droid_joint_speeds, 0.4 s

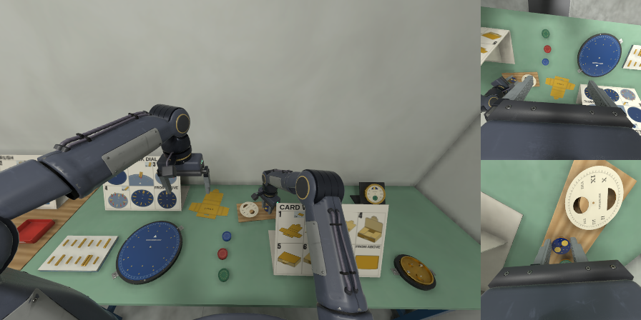R joints -11 63 -11 67 -13 53 69, 601 -137 899, 0 0 -100, 82 58 0, 38. L joints -23 12 -1 85 -18 91 24, 415 162 1244, 0 0 -100, 0 100 0, 110. Torso joints 593. Base. Camera 61 1 1621, 80 0 -60, 0 -100 0

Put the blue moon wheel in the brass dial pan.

[-0.03, -0.08, 0.00, 0.00, 0.01, 0.08, -0.01, 1.00, 0.00, 0.00, 0.00, 0.00, 0.00, 0.00, 0.00, 0.00, 0.000, 0.000, 0.000, 0.000]
